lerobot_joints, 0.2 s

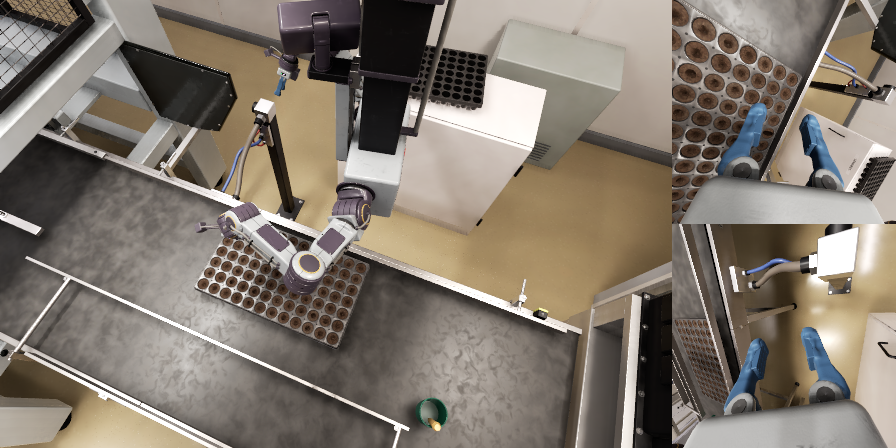R joints 148 -8 -51 111 -68 -25 7, 396 -288 211, 33 33 -88, 0 -94 -35, 38. L joints 153 65 43 112 63 -27 -37, 396 289 210, 33 -33 -88, 0 -94 35, 38. Torso joints 505. Base. Camera -16 722 1266, 9 -43 -90, -98 -19 0
{"right_j1.pos": 147.5, "right_j2.pos": -7.7, "right_j3.pos": -50.5, "right_j4.pos": 110.8, "right_j5.pos": -68.1, "right_j6.pos": -25.1, "right_j7.pos": 6.7, "right_grip.pos": 53, "left_j1.pos": 152.8, "left_j2.pos": 64.7, "left_j3.pos": 42.9, "left_j4.pos": 111.6, "left_j5.pos": 62.6, "left_j6.pos": -26.8, "left_j7.pos": -36.9, "left_grip.pos": 53, "t1.pos": 505.2, "forward.pos": 0.0, "left.pos": 0.0, "turn_left.pos": 0.0}

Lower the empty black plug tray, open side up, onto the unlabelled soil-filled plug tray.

{"right_j1.pos": 147.5, "right_j2.pos": -7.9, "right_j3.pos": -50.4, "right_j4.pos": 110.8, "right_j5.pos": -68.0, "right_j6.pos": -25.1, "right_j7.pos": 6.8, "right_grip.pos": 53, "left_j1.pos": 153.0, "left_j2.pos": 64.9, "left_j3.pos": 42.9, "left_j4.pos": 111.6, "left_j5.pos": 62.7, "left_j6.pos": -26.7, "left_j7.pos": -37.0, "left_grip.pos": 53, "t1.pos": 505.2, "forward.pos": -11.3, "left.pos": -10.5, "turn_left.pos": -5.1}
